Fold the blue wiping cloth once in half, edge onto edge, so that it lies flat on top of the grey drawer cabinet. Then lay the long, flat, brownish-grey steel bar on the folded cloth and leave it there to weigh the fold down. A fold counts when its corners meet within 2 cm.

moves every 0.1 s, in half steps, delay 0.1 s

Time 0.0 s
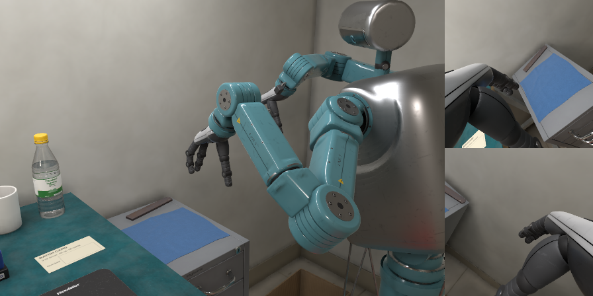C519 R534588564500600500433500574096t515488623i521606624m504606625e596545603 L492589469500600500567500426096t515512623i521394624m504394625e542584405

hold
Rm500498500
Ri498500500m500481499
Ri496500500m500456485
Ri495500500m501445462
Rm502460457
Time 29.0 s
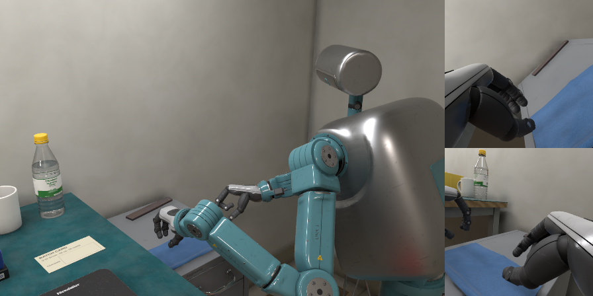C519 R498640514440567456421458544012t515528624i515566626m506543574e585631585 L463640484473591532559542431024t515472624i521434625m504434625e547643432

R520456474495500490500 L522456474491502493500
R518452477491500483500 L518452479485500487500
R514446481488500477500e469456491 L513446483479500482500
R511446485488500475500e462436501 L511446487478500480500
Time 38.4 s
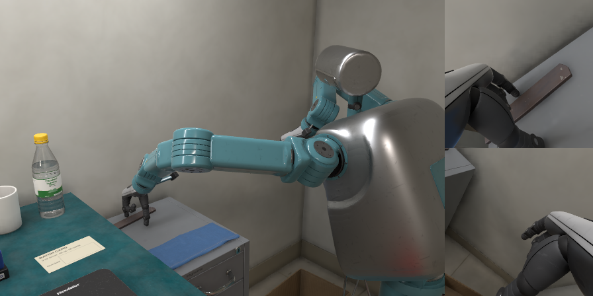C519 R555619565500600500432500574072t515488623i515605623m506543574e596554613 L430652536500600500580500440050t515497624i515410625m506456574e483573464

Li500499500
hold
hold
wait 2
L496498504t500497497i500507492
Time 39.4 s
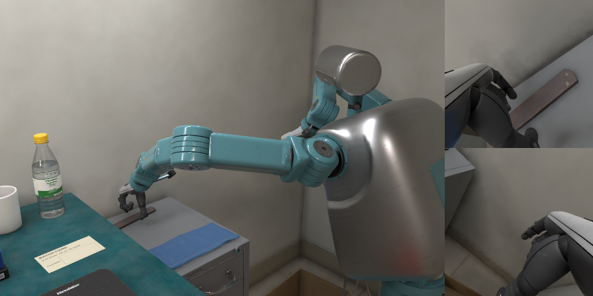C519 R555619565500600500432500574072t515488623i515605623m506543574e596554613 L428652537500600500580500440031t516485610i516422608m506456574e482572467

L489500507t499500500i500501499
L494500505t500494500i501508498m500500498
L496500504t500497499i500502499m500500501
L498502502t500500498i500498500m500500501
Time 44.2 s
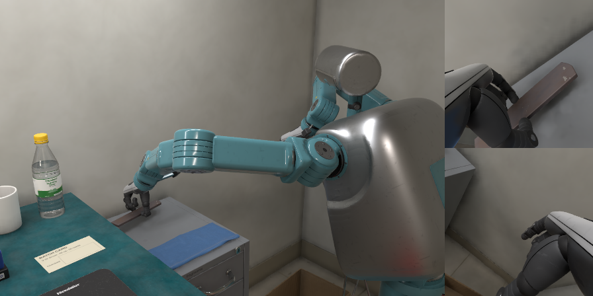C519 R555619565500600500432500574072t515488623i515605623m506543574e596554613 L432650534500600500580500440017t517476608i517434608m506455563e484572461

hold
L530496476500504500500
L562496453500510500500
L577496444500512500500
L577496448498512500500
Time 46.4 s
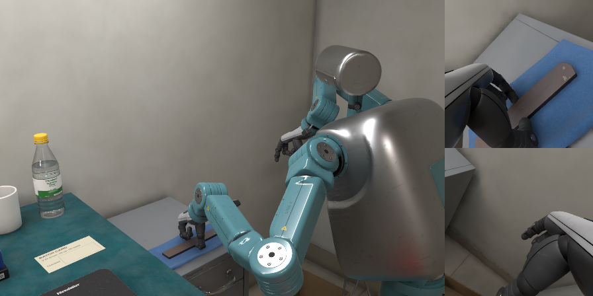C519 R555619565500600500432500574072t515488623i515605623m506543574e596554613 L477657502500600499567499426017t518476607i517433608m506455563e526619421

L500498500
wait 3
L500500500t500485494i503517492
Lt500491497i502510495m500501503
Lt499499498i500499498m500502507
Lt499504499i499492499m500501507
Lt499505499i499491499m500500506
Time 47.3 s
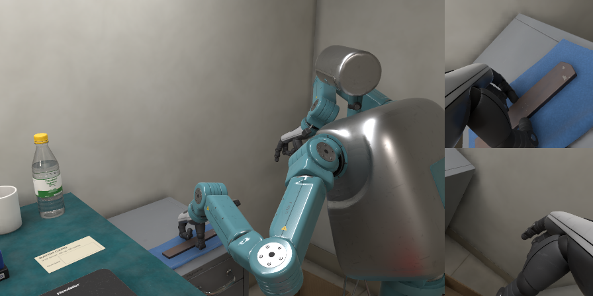C519 R555619565500600500432500574072t515488623i515605623m506543574e596554613 L477657502500600499567499426018t517477607i517431607m506457569e526619421

Lt499505500i499493500m500499505
Li500498500
Lt499500500
Lt500499500m500500501
hold
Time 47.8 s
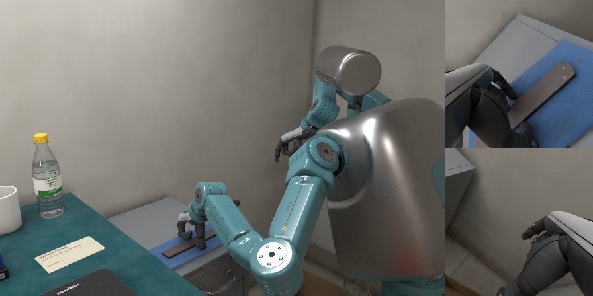C519 R555619565500600500432500574072t515488623i515605623m506543574e596554613 L477657502500600499567499426025t516481607i516425607m506456574e526619421

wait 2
L498482498t499503500i499497500
L497460494t499509508i499492509
L491444487t499510510i499493510
L482438476
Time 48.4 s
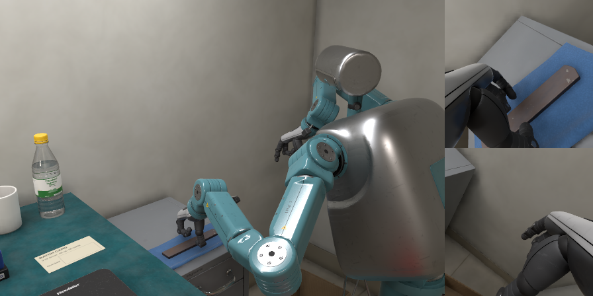C519 R555619565500600500432500574072t515488623i515605623m506543574e596554613 L476652502500600500567500426034t516486611i515419613m506456574e525618420

L471428463i500497503
L466420455t500501502
L462416449
L460416447
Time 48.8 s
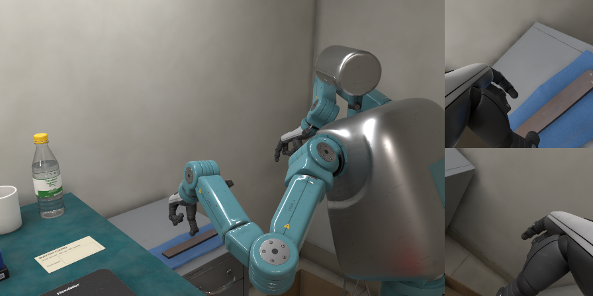C519 R555619565500600500432500574072t515488623i515605623m506543574e596554613 L470636493500600500567500426041t515492617i515415618m506456574e522615420

L458414446
L462420451
L477450468
hold
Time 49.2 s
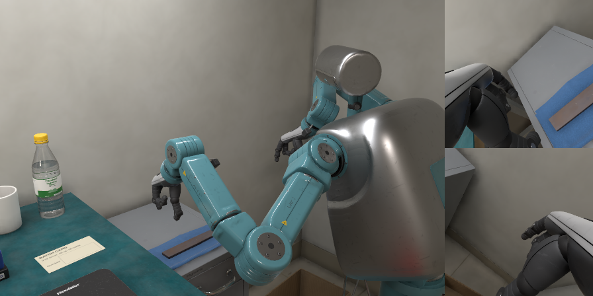C519 R555619565500600500432500574072t515488623i515605623m506543574e596554613 L462618482500600500567500426041t515492618i515415618m506456574e517611422

L498498500
hold
hold
hold
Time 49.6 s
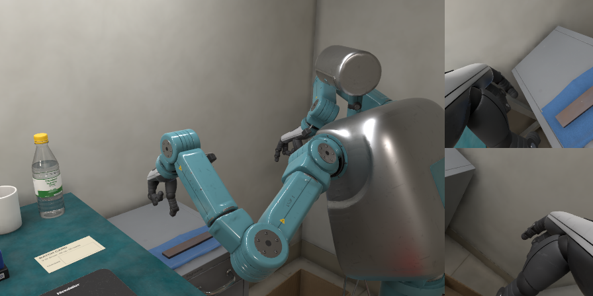C519 R555619565500600500432500574072t515488623i515605623m506543574e596554613 L462618482500600500567500426041t515492618i515415618m506456574e517611422

hold
hold
hold
hold
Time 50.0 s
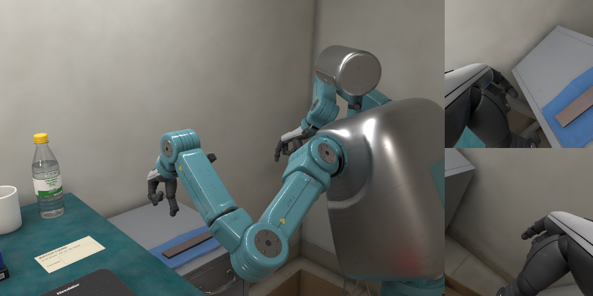C519 R555619565500600500432500574072t515488623i515605623m506543574e596554613 L462618482500600499567499426041t515492618i515415618m506456574e517611422

hold
hold
hold
hold
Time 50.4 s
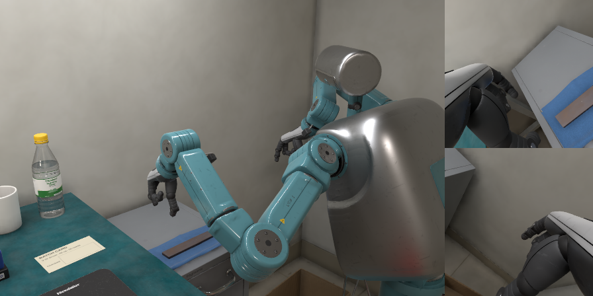C519 R555619565500600500432500574072t515488623i515605623m506543574e596554613 L462618482500600499567499426041t515492618i515415618m506456574e517611422

done
